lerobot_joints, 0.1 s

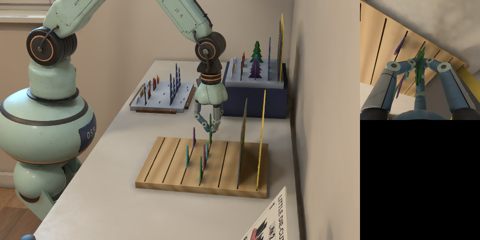R joints 9 31 102 2 39 -9, 486 -77 81, 1 0 -100, 100 -2 1, 0, tips 0 -9 146, 5 4 145, -5 4 146. Torso joints 282. Base. Camera 629 -1349 712, -17 89 -43, 98 17 -3
{"j1.pos": 8.7, "j2.pos": 31.5, "j3.pos": 101.8, "j4.pos": 1.9, "j5.pos": 38.8, "j6.pos": -9.2, "grip.pos": 0, "thumb_x.pos": 0.0, "thumb_y.pos": -8.6, "thumb_z.pos": 145.7, "index_x.pos": 5.2, "index_y.pos": 4.2, "index_z.pos": 145.5, "middle_x.pos": -4.8, "middle_y.pos": 4.2, "middle_z.pos": 145.6, "t1.pos": 282.3, "forward.pos": 0.0, "left.pos": 0.0, "turn_left.pos": 0.0}

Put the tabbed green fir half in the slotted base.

{"j1.pos": 8.7, "j2.pos": 31.1, "j3.pos": 101.6, "j4.pos": 1.9, "j5.pos": 39.4, "j6.pos": -9.2, "grip.pos": 20, "thumb_x.pos": 0.0, "thumb_y.pos": 14.8, "thumb_z.pos": 130.8, "index_x.pos": -22.7, "index_y.pos": -12.9, "index_z.pos": 121.0, "middle_x.pos": 22.3, "middle_y.pos": -13.0, "middle_z.pos": 120.9, "t1.pos": 282.2, "forward.pos": 0.0, "left.pos": -0.1, "turn_left.pos": 0.0}
